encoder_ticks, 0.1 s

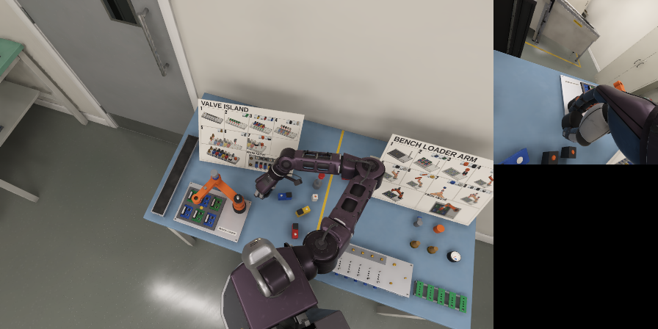R joints 73 64 -90 118 107 -56 -57, 368 -142 935, 0 -1 -100, -16 99 0, 25, tips 13 19 104, 20 56 106, 5 58 105, -8 36 47, -18 35 42. Torso joints 701. Base. Camera 27 47 2076, 39 -14 -91, -40 -92 -3
2876,2780,1028,3387,3262,1408,1403,25,13,19,104,20,56,106,5,58,105,-8,36,47,-18,35,42,701,0,0,2048

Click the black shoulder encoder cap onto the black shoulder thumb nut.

2876,2780,1029,3386,3263,1408,1402,10,15,45,95,18,43,102,5,44,100,-9,36,47,-18,35,43,701,0,1,2049
